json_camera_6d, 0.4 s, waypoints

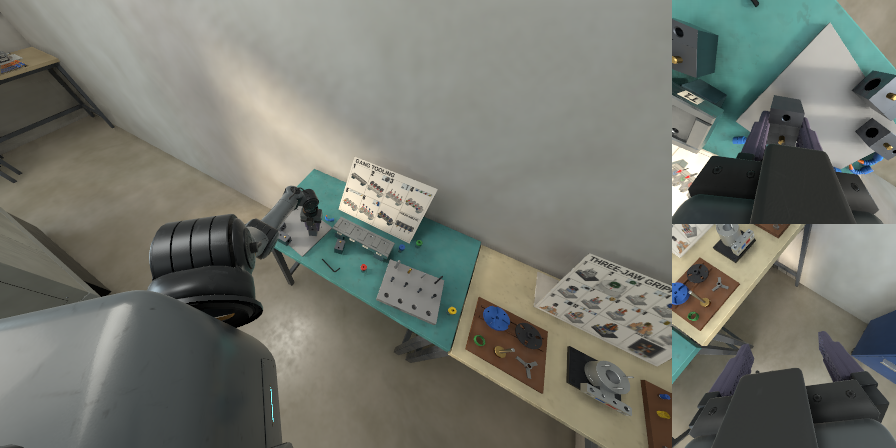R 431 613 423, 62 41 67, 20 74 -64, 94. L -112 16 1105, 0 57 82, -99 -9 6, 40. Base. Head 76 56. Camera 1856, 0 -56 -83
{"right": {"position": [0.431, 0.613, 0.423], "rotation": [0.761, -0.529, -0.375, 0.199, 0.741, -0.642], "gripper": 0.094}, "left": {"position": [-0.112, 0.016, 1.105], "rotation": [-0.108, 0.820, -0.562, -0.994, -0.088, 0.062], "gripper": 0.040}, "base": [0.000, 0.000, 0.000], "head": [1.327, 0.972]}

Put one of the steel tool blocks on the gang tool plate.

{"right": {"position": [0.432, 0.612, 0.423], "rotation": [0.761, -0.529, -0.376, 0.198, 0.741, -0.641], "gripper": 0.094}, "left": {"position": [-0.088, -0.005, 1.078], "rotation": [0.146, 0.825, -0.546, -0.989, 0.120, -0.082], "gripper": 0.001}, "base": [0.000, 0.000, 0.000], "head": [1.326, 0.971]}
